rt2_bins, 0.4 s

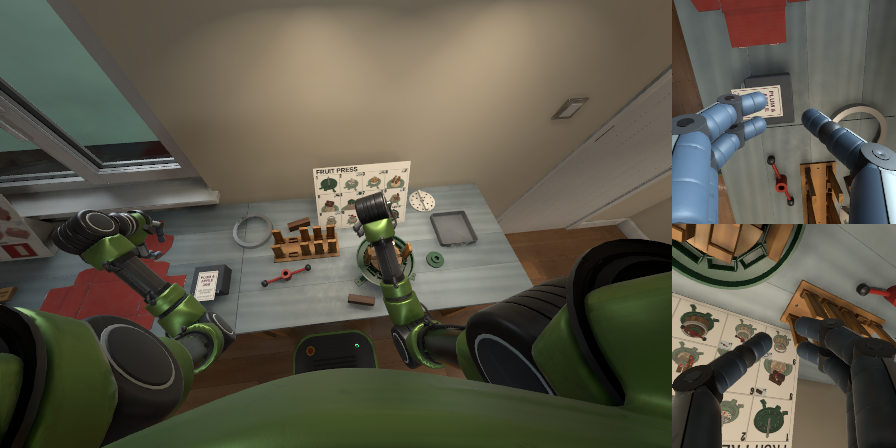R 489 -147 252, 14 20 -97, -54 84 10, 19, tips 0 -18 145, 12 17 146, -12 18 147. L 457 519 314, 3 17 -99, 99 -17 0, 29, tips 0 24 145, 12 -23 146, -12 -22 147. Base. Head -6 59. Camera 101 -6 950, 51 -5 -86, -10 -99 0

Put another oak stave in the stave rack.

0 107 57 129 130 123 74 217 128 128 128 128 128 128 128 128 128 128 128 128 128 128 128 197 128 128 128 128 128 128 128 128 128 128 128 128 128 128
